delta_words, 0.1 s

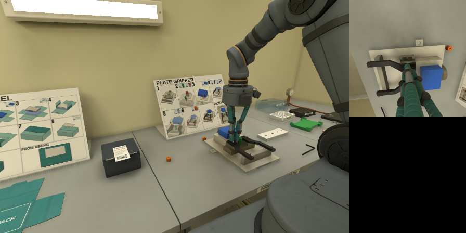R 217 302 579, 1 100 -1, -89 1 45, 8. Base. Camera 1222, -1 34 94, 100 4 0

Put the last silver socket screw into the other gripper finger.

R down 4 close 8 B500500500
